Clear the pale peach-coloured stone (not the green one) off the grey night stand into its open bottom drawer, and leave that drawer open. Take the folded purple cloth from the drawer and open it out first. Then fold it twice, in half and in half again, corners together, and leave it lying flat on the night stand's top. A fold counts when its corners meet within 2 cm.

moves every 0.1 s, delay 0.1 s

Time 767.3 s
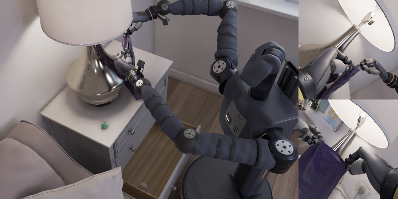C549 R474735556445581480424441474000t518542624i525552626m506546624r490543556l478542551e598715577 L477735522512505599599508487000t514459626i525452625m506449627r490457556l478458551e537741405

R509502504501499497500e505502500 L514500504
R512503505501499496500e507501499 L518502506
R514504506502498495500 L520503507
R515505506502498495500 L521504507499501500500
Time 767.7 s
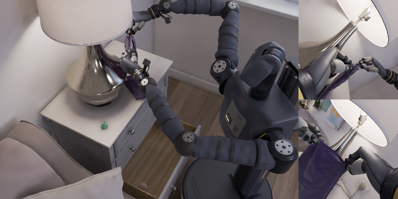C549 R479737558449584481421446471000t518542624i525552626m506546624r490543556l478542551e600716576 L483736525513506599599508486000t514459626i525452625m506449627r490457556l478458551e537744403

R515507505502498495500 L521505506
R515508504502498495500 L520505506
R515508505502498495500 L519506506499501500500e500509501
R515510505502499495500 L519509507e501506499
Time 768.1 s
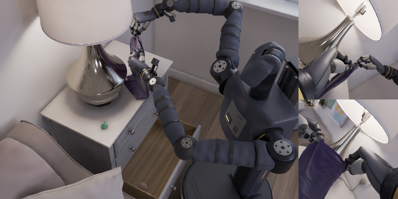C549 R486740561456588482418453467000t518542624i525552626m506546624r490543556l478542551e604715575 L492738527514507599599508485000t514459626i525452625m506449627r490457556l478458551e537749403

R515512505503500494500 L518512506499502501500e501510500
R514514504503500494500 L518514506498502501500
R514515504502500494500 L517515505498501500500
R514515505502500495500 L516516506498501500500
